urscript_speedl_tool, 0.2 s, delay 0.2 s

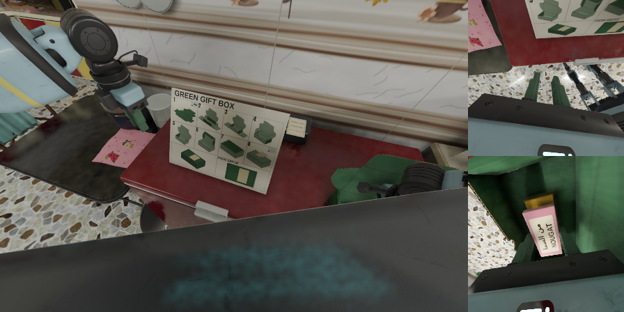R 442 550 176, 12 99 -7, 29 4 96, 50. L -257 324 363, 0 100 0, 80 0 -60, 24. Base. Head -8 52. Camera 608, 0 79 61, 100 0 0

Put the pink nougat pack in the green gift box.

speedl(in_tool([0.008, 0.003, 0.022, 0.00, 0.00, 0.00]), a=5) # right
rq_move(147) # right
speedl(in_tool([0.000, 0.000, 0.000, 0.00, 0.00, 0.00]), a=5) # left
rq_move(199) # left
set_base([0.000, 0.000, 0.00])
set_head([0.00, 0.00])
